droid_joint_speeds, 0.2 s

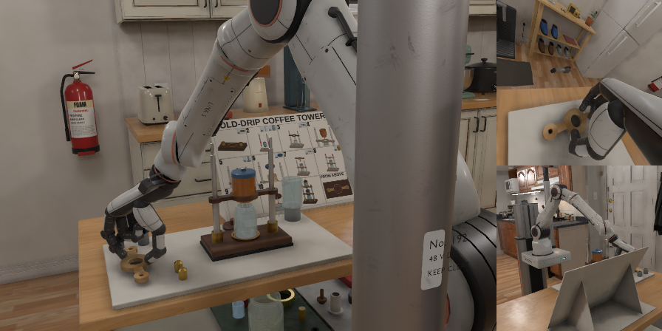R joints -15 33 97 40 29 -77, 685 259 34, 0 0 -100, 70 72 0, 30, tips 21 31 163, 22 102 165, 9 62 100, -14 58 89, -30 56 81. Torso joints 479. Camera -254 313 466, 92 -31 -25, -33 -94 -4

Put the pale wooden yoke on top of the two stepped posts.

[0.00, -0.05, -0.01, -0.10, 0.04, 0.09, 0.89, 0.003, 0.013, -0.007, 0.004, -0.009, -0.006, 0.000, 0.000, -0.005, 0.000, 0.000, 0.000, 0.001, 0.001, -0.006, 0.000]
